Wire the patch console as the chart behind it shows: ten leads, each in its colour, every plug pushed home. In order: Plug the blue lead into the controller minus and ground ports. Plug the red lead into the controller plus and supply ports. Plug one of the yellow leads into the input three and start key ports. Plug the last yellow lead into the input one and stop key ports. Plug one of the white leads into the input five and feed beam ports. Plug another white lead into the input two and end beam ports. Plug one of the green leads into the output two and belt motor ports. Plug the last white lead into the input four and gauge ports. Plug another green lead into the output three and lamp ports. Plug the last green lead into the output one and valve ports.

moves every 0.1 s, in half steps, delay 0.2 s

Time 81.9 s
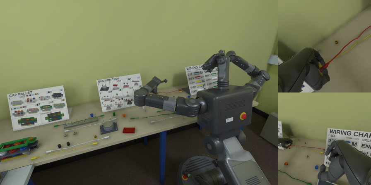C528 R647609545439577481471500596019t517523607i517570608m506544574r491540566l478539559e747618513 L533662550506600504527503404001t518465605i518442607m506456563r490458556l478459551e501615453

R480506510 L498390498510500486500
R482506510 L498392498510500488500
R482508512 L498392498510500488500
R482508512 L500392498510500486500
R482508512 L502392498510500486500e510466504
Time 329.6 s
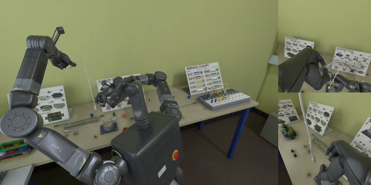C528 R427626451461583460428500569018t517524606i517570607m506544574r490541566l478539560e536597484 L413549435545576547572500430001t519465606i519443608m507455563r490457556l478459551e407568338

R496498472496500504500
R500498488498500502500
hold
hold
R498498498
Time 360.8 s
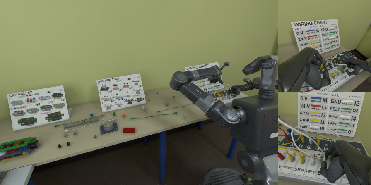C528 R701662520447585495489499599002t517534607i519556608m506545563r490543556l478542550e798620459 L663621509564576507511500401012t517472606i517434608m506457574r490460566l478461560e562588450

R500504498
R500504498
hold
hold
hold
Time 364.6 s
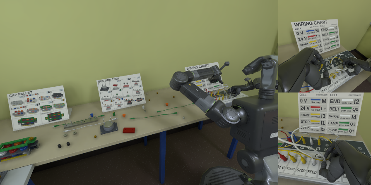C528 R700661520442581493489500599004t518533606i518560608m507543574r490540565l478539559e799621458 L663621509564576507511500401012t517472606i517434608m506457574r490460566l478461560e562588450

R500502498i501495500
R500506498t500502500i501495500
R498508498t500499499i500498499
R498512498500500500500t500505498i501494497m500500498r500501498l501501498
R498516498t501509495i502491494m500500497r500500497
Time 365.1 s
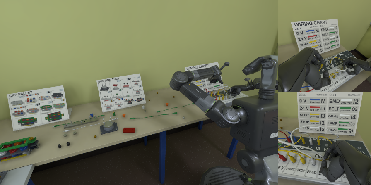C528 R701661520442581494489500599000t518536606i519554608m507543575r490540566l478539560e799621457 L663621509564576507511500401012t517472606i517434608m506457574r490460566l478461560e562588450

R500520498t501511495i502490494m500500497l501501497
R500522496m500500497r500500497
R498524496m500500497r500500497l501500498
R498522496i501490495m500500497r500500497l500500498
R498522496
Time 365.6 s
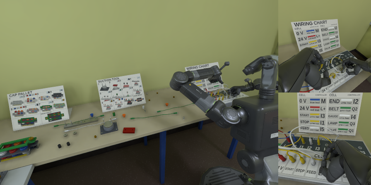C528 R701663520442581494489499599000t519536605i520554607m507544571r490540563l479540557e799622457 L663621509564576507511500401012t517472606i517434608m506457574r490460566l478461560e562588450

Rm500500497r500500497l500500498
R498522496
Rm500500497r500501497l500501498
hold
Rm500500497l500501498
Rt499508498i500492497m500500498
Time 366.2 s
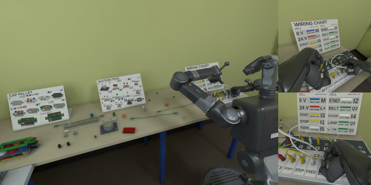C528 R701663520441581495489499599000t520535605i520554607m507544566r490540558l478541553e799622457 L663621508564576507511500401012t517472606i517434608m506457574r490460566l478461560e562588450

R498518496t500503499i500497499m500500501l500499500 L496494500
R498514496t500499500i501500500r500500501l500499501 L490492498
R498510496t500498500i500501500l500500501 L486488498500498500500
R498502496t500497501i500502501 L484484496
R498496494t500497501i500503501 L482482496500498500500
R500490494t500493503i500509502m500500501r500500501l500500501 L482482494
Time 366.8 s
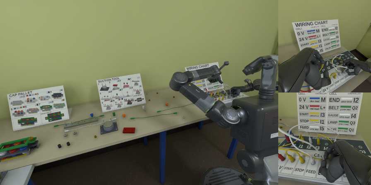C528 R701663520442581494489500599000t520535604i520554606m507544566r490541558l478540553e799622458 L662620509564576508512500401012t517472606i517434608m506457574r490460566l478461560e561588449

R508482496t498493501i498513502m500500505r500499504l501498503 L482482494500498500500
R518474498t498496501i498509501m500500506 L480482494
R528466490t498500500i498504500m500500506r500499503l500500502 L482484494500498500500
R536458480i499500500r500500502l500500502 L482484496
R544450468m500500502r500500502 L482484496502498500500
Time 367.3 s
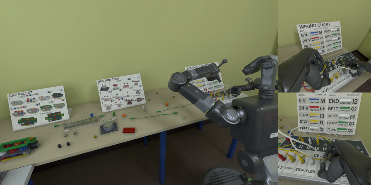C528 R703660520442581494489500599012t519527606i518566608m507543570r491540561l479539555e800622455 L657616508564576509513500401012t517472606i517434608m506457574r490460566l478461560e558587445

R550444460r500500502l501499503 L482484496
R556436456m500500501r500500502l500500502 L482484494500498500500
R560430458l500500502 L480484496e492494484
R554422460500498500500r500500502 L480484496500498500500
R536418462r499501501 L482484496500498500500
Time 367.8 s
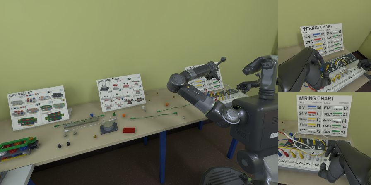C528 R715647512442581494490500599011t518529606i517566608m507543573r491540564l479539559e805623440 L653612507564576510515501401012t517472606i517434608m506457574r490460566l478461560e556588442

R484432476498496502500 L482486496
R434448494498496502500 L480484496500498500500
R402464507498496502500 L480484498
R394472509500496504500 L480484496500498500500
R396476509500496504500e461452592 L482484496e496500492
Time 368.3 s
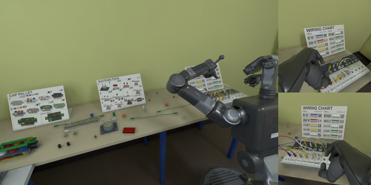C528 R716630505441580493488500599011t518529606i517566608m507543574r490540566l478539560e805622439 L648608507564576511517501401012t517472606i517434608m506457574r490460566l478461560e554587438

R396476509500496504500e451448590 L482482494500498500500e494500488
R396474509500496504500e443448588 L482484494e494500488
R396478509500496504500e433454586 L480486494500498500500
R396476509500496504500e429454579 L482482496
R400478507e428458571 L484484494500498500500
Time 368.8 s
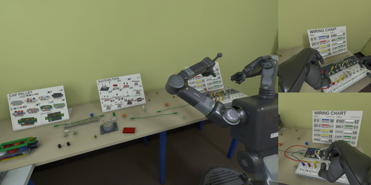C528 R689623508439579490484500599011t518529606i517566608m507543574r490540566l478539560e794610464 L644605507564576512518500402012t517472606i517434608m506457574r490460566l478461560e552587436

R414480507500498504500e434468556 L486486496
R434484506e446476540 L488488496
R464490502
hold
hold
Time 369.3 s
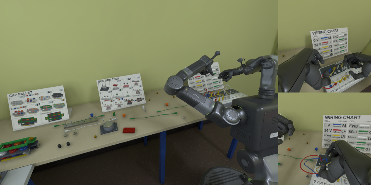C528 R665618511437577488481501598011t518529606i517566608m507543574r490540566l478539560e777600481 L639601506563576513519500402012t517472606i517434608m506457574r490460566l478461560e550587433

hold
hold
hold
hold
R502498500
L502498498
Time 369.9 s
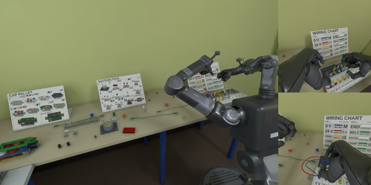C528 R664618511437577488481500598011t518529606i517566608m507543574r490540566l478539560e776599482 L639601506563576513519500402012t517472606i517434608m506457574r490460566l478461560e550587433

hold
hold
hold
B500503500
L500498498 B499511502
B497522504
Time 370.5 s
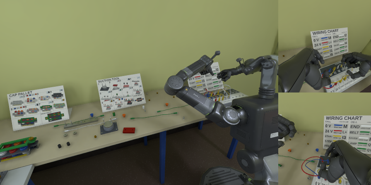C528 R664618511437577488481500598011t518529606i517566608m507543574r490540566l478539560e776599482 L639601506563576513519500402012t517472606i517434608m506457574r490460566l478461560e550587433

B495534506
B494545508
B492554509
B492559510
B491563511
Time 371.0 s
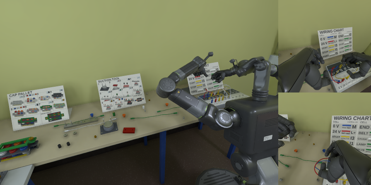C528 R646618505437577487479500598011t518529606i517566608m507543574r490540566l478539560e761599479 L622601500563576514521500402012t517472606i517434608m506457574r490460566l478461560e537587426

R502498498 B491564511
B491564511
B492561511
B492554510
B493548508
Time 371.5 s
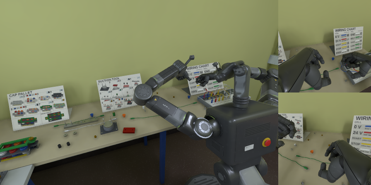C528 R610618492438577484476500597011t518529606i517566608m507543574r490540566l478539560e726599471 L585601486563576516525500403012t517472606i517434608m506457574r490460566l478461560e504587409

B495538506
B497527505
B498515503
hold
hold
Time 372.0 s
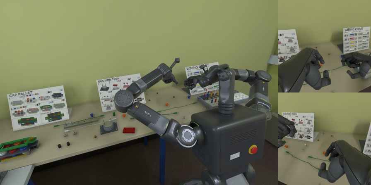C528 R587618483439577483473500596011t518529606i517566608m507543574r490540566l478539560e702600464 L563601476562576518528500404012t517472606i517434608m506457574r490460566l478461560e482587397

hold
hold
hold
hold
hold
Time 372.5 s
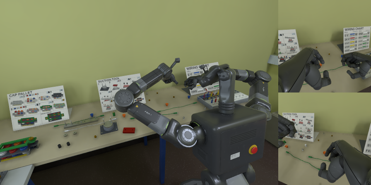C528 R587618484438577483473500596011t518529606i517566608m507543574r490540566l478539560e701599464 L563601476562576518528500404012t517472606i517434608m506457574r490460566l478461560e481587396

hold
R498512500502502492500t500497500i500502500 L490500490t500503500i500498500
R492528502504504484500t499495500i499505500 L478502482t499505500i499496500
R484542504506506476500t499495500 L466506474
R482552506506506470500 L460508470
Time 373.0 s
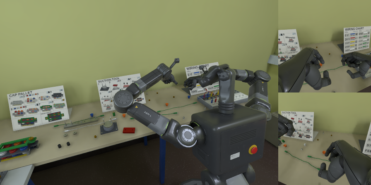C528 R587620484441579484474500597013t518527606i517567608m507543574r490540566l478539560e700599464 L562601475562576518528500404013t517473606i517433608m506457574r490460566l478461560e480587395

R482556506508508466500 L458508468
R482558504508508466500 L458506466
R484556504508508468500e432478518 L458506466
R484558506508508468500e428478517 L460508468e482526454
R484558506508508468500 L460508468e486522452
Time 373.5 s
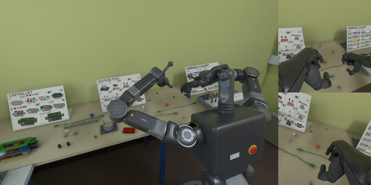C528 R583635486465593491480502598019t517523606i517571608m507543574r490540566l478539560e686594470 L551603468562576518528500404019t516477606i517430608m506457574r490460566l478461560e474594386

R482558508508508466500 L460506468500498500500e486526454
R482564506506508468500 L460506468
R482566506506506470500 L458506470
R488570506504504480500 L460508470
R492568506504502490500 L462506470
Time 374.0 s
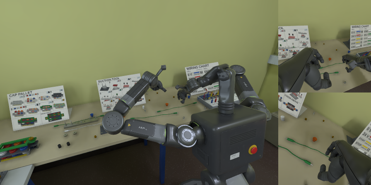C528 R579652489493600498488501599019t517523606i517571608m507543574r490540566l478539560e666591474 L539606460562576519529500404019t516477606i517430608m506457574r490460566l478461560e470602373

R496558504 L470506472
R498542502 L476504478
R500522500 L486500488
R500506500 L496498496
hold
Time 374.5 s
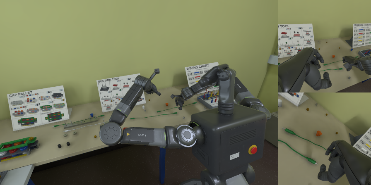C528 R577667490501600500489500599019t517523606i517571608m507543574r490540566l478539560e656597477 L530608454562576519529500404019t516477606i517430608m506457574r490460566l478461560e468609364

hold
hold
hold
R504496498 L504498498
L506496498
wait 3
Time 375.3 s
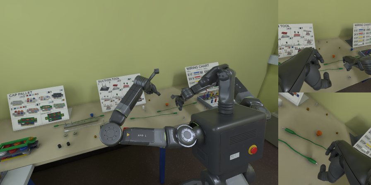C528 R577667490500600500489500599019t517523606i517571608m507543574r490540566l478539560e656598478 L530608454562576519529500404019t516477606i517430608m506457574r490460566l478461560e468609363

R492512496t501505500i501495500
R484530494500502500500
R480544492t500501500i500499500
R480546494t500502499i500498499m500500499l501500499
R488540496t500499500i500499500m499500500l501500500
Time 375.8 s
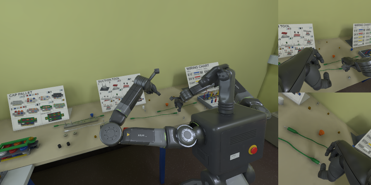C528 R575671489501600500490500599013t517527606i518567608m507543574r490540566l478539560e653599478 L530608454562576519529500404019t516477606i517430608m506457574r490460566l478461560e468609363

R496530498t500499500i500498500
R502520498t500503499i501494498m500500499r500500498l500500499
R502512498t500501500i500499500m500500501r501500500l500500501
R502508498t500505499i500496499m500500499r500500499l500500499
R502506498t500500501i499503501m500500501r500500501l500500501
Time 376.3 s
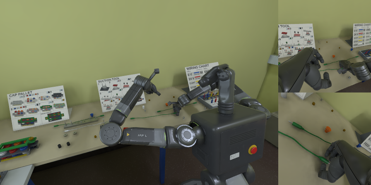C528 R572680489501600500490500599010t517528605i518564607m506543573r490540565l479539559e648605479 L530608454562576519529500404019t516477606i517430608m506457574r490460566l478461560e468609363

Rt500499501i500502501r500500501
hold
Ri499503502
hold
Rt500501500i500499501
Rt500504500i500496501
R504500500
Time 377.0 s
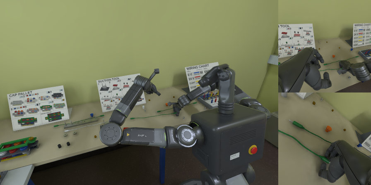C528 R572681489500600500490500599010t517529606i518564607m506543574r490540566l478539560e648606480 L530608454562576519529500404019t516477606i517430608m506457574r490460566l478461560e468609363

Rt500504500i500496500
Ri500496500
Rt500502500i500496500
R502500498t500502500i500496500
Rt500499500i500500501
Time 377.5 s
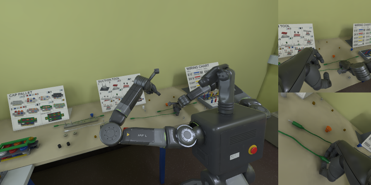C528 R572681489500600500490500599003t517534606i518560607m506543574r490540566l478539560e648606480 L530608454562576519529500404019t516477606i517430608m506457574r490460566l478461560e468609363

Rt500500499i500499499m500500499r500500499l501500499
Rt501503498i501497498m500500497r500500497l501500497
hold
Ri501496499m500500497r500500497l501500497
Rt500504499m500500497r500500497l501500497
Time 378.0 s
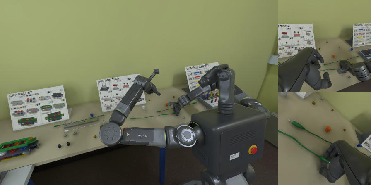C528 R572681489500600500490500599001t518534606i519558606m506543572r490540564l479539558e648606480 L530608454562576519529500404019t516477606i517430608m506457574r490460566l478461560e468609363

Rm500500497
Rm500500497r500500497l500500498
Rm500500497r500500497l500500498
Ri500496499m500500497l500500498
hold
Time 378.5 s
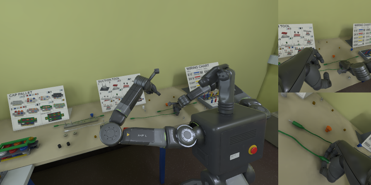C528 R572681489500600500490500599001t517535606i519557607m506543567r491540560l479539554e648606480 L530608454562576519529500404019t516477606i517430608m506457574r490460566l478461560e468609363

Rt501504498m500501497r499501498l500501498
hold
hold
R502494498m500501499r500502499l500501499 L506500506
R502486498 L508500512
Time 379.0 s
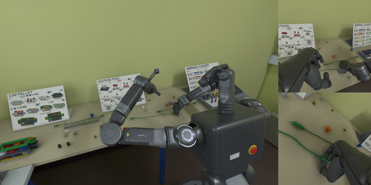C528 R572681489500600500490500599001t518535606i519557607m506544563r490541557l479540552e648606480 L530608454562576519529500404019t516477606i517430608m506457574r490460566l478461560e468609363

R502476500 L510502520
R502470500 L512502524
R502456500500502504500 L514504526500500502500
R504438500498500506500e518466492 L514504524
R504416498498500510500e530456490 L514504524e502488520
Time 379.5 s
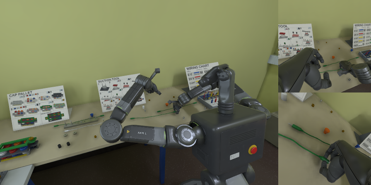C528 R572676489500600500490500599001t518535606i518557607m506545563r490542556l478541551e649604479 L532609458562576519529500404019t516477606i517430608m506457574r490460566l478461560e468608367

R504398498498500514500e538456488 L512504524e504486520
R504390500498500516500e544460486 L512504524
R502388500498500518500e542460484 L514506524
R502388500496500518500 L512508526
R504390500496500516500 L512508524
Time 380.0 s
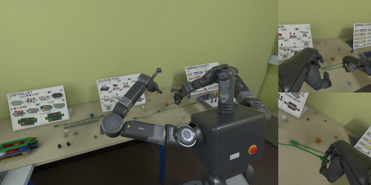C528 R572652489489599499490500600001t518535606i518557607m506545563r490542556l478541551e657593476 L535611465562577518529500404019t516477606i517430608m506457574r490460566l478461560e469604373

R504390500498500516500 L512508524
R504390498498500516500 L512510522
R502390498498500516500 L512508524
R502392500498500516500 L512508524
R506390502498498518500e518472480 L512510524
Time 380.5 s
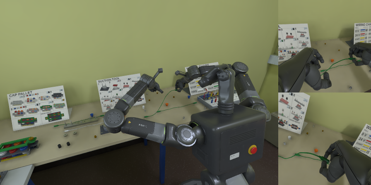C528 R572623489474596497490501600001t518535606i518557607m506545563r490542556l478541551e666585471 L537614472562577518529500404019t516477606i517430608m506457574r490460566l478461560e470603379

R510392504498498518500 L512510522
R512388506498496518500 L512508524
R514392508496494518500 L512508524
R516394512496492518500 L512510524
R520394516496492518500 L512508524e508490522
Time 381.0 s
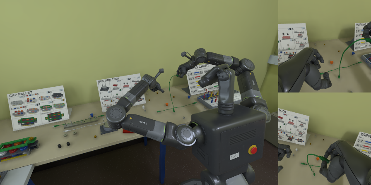C528 R573595490459591494488501599001t518535606i518557607m506545563r490542556l478541551e670578467 L540616479562577519529500404019t516477606i517430608m506457574r490460566l478461560e471602385

R524394518498490518500 L512508524
R528394520498490518500 L512508522
R528398522496488518500 L510508518
R526398522496488518500 L510506516
R522414518498490516500 L518506512500500502500
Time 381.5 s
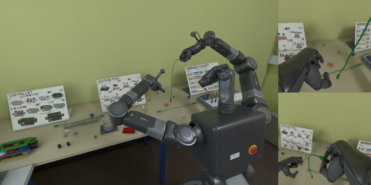C528 R578567495446583487479501598001t518535606i518557607m506545563r490542556l478541551e672575464 L543620485561577518529500404019t516477606i517430608m506457574r490460566l478461560e473601390

R518432512500492512500 L532506510500500504500
R512462506500496508500 L546510514498500506500
L556514516498500508500
L562516518498498510500e532474552
L560514518498498508500e534474550
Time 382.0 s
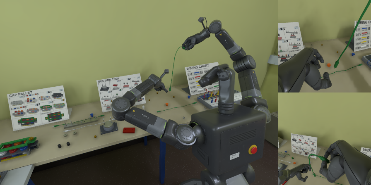C528 R582550498439577482472500596001t518535606i518557607m506545563r490542556l478541551e668571462 L550622489559579518528500404019t516477606i517430608m506457574r490460566l478461560e476599397

L550510514498500508500e532476542
L538506510
L522502504500500504500
hold
R500498498
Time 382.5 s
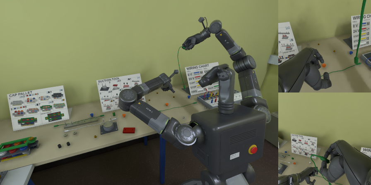C528 R582550498439577482472500596001t518535606i518557607m506545563r490542556l478541551e668571462 L563626493554583517529501404019t516477606i517430608m506457574r490460566l478461560e484593408

hold
hold
hold
L500498498
hold
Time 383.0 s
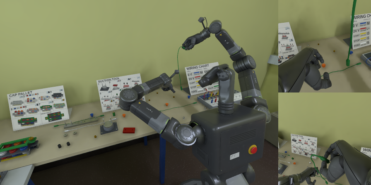C528 R582550498439577482472500596001t518535606i518557607m506545563r490542556l478541551e668571462 L563626493553583517529501404019t516477606i517430608m506457574r490460566l478461560e485592409

hold
Rt500503499i501495498l500501500 L500498498
hold
hold
hold
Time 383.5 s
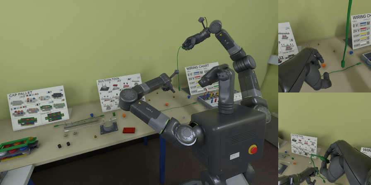C528 R582550498439577482472500596001t518535606i519557607m506545563r490542556l478542551e668571462 L563626493553583517529501404019t516477606i517430608m506457574r490460566l478461560e485593409

hold
hold
hold
hold
hold
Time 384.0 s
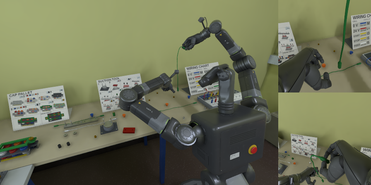C528 R582550498439577482472500596001t517534606i519556607m506545563r490542556l478542551e668571462 L563626493553583517529501404019t516477606i517430608m506457574r490460566l478461560e484593409

hold
hold
hold
hold
hold
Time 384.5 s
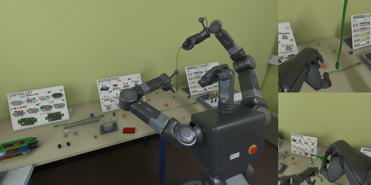C528 R582550498439577482472500596001t517534606i519556607m506545563r490542556l478542551e668571462 L563626493553583517529501404019t516477606i517430608m506457574r490460566l478461560e485593409

hold
hold
hold
hold
hold
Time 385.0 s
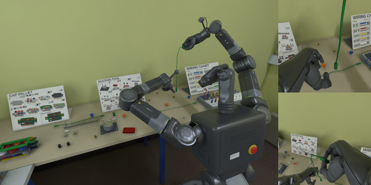C528 R582550498439577482472500596001t517534606i519556607m506545563r490542556l478542551e668571462 L563626493553583517529501404019t516477606i517430608m506457574r490460566l478461560e485593409

hold
hold
hold
hold
hold
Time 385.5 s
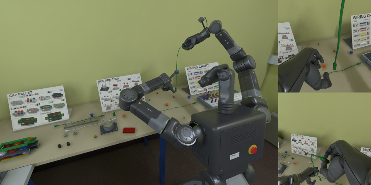C528 R582550498439577482472500596001t517534606i519556607m506545563r490542556l478542551e668571462 L563626493553583517529501404019t516477606i517430608m506457574r490460566l478461560e485593409

hold
hold
hold
hold
hold
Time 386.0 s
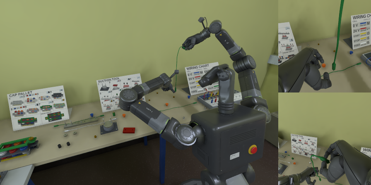C528 R582550498439577482472500596001t517534606i519556607m506545563r490542556l478542551e668571462 L563626493553583517529501404019t516477606i517430608m506457574r490460566l478461560e485593409

hold
hold
hold
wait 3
L508498498498500496500
L514500496496500494500
